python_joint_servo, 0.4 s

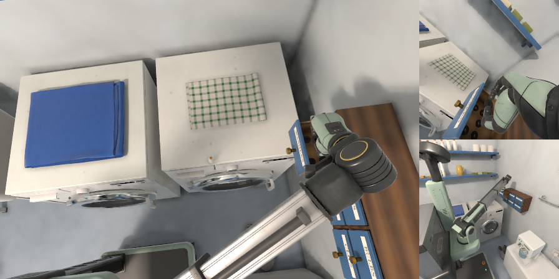R joints -29 108 214 219 28 -83 -60, 753 498 389, 13 0 -99, 1 100 0, 8, tips 18 30 107, 18 62 108, 6 45 65, -10 42 57. Torso joints 674. Camera 495 321 1034, -2 32 -95, 99 -11 -6
arm.servo_j([-0.510, 1.887, 0.214, 0.219, 0.496, -1.445, -1.049])
arm.gripper.move(0.008)
arm.move_thumb(0.018, 0.030, 0.107)
arm.move_index(0.018, 0.062, 0.108)
arm.move_middle(0.006, 0.045, 0.065)
arm.move_ring(-0.010, 0.042, 0.057)
torso.move(0.674)

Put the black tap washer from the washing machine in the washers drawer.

arm.servo_j([-0.506, 1.882, 0.217, 0.222, 0.494, -1.444, -1.066])
arm.gripper.move(0.000)
arm.move_thumb(0.018, 0.033, 0.105)
arm.move_index(0.019, 0.059, 0.106)
arm.move_ring(-0.010, 0.041, 0.058)
